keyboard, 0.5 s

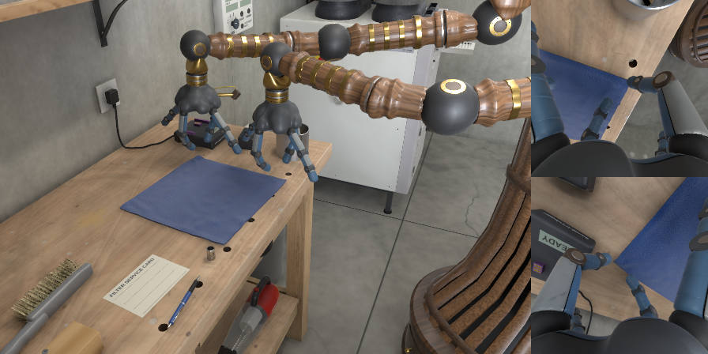R -208 598 1200, -5 100 0, -59 -3 -81, 45, tips 0 -33 179, 146 0 157, 0 32 179, -146 0 157. L 20 599 1068, -1 100 0, 79 1 61, 45, tips 0 32 179, 146 0 157, 0 -32 179, -146 0 157. Camera 820, -1 52 86, 100 2 0

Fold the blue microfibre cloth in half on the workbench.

R> a2 r21 s2 x1 L> a1 r21 s2 x1
